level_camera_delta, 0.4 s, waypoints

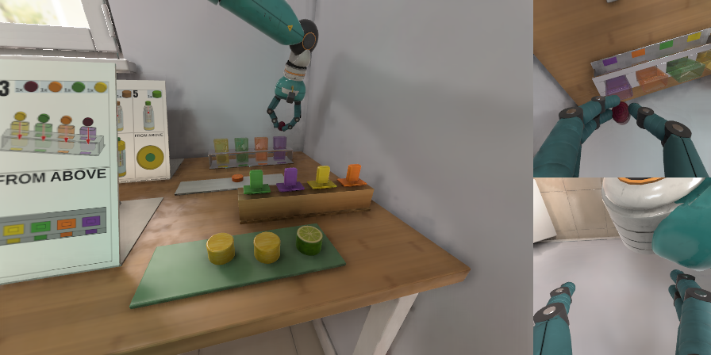R 218 -215 -315, 22 97 5, -21 -1 98, 126, tips 0 -75 146, 12 74 147, -12 74 147. L 51 81 620, -17 92 35, -98 -21 8, 15, tips 0 17 145, 12 -11 145, -12 -20 147. Base. Head 52 24. Camera 215, 0 41 91, 100 0 0

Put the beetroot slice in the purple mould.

R500500500i500500500m500500500 L499505499500500500487t500497499i500498500m500508498 B500500500
